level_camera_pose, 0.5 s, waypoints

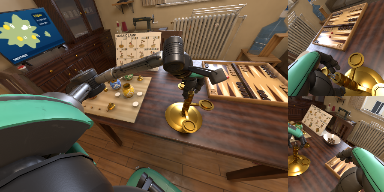R 434 129 133, -36 92 13, -12 -19 98, 96, tips 15 -12 123, 21 106 124, 4 106 125, -13 107 122, -28 104 102. L 160 298 284, 4 100 0, -80 3 -60, 40, tips 15 -19 125, 24 -74 126, 6 -74 126, -10 -40 65, -22 -40 57. Base. Head 35 37. Camera 476, -8 72 69, 99 11 0
R608532283464592513488481598096t500500500i500500500m500500500r500500500l500500500 L540574321504600500420503440040t500500500i500500500m500500500r500500500l500500500 B500500500 E500500

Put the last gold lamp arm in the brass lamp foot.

L535568325504600500423503436039t500499500i499500500m500501500r500500501l501500503
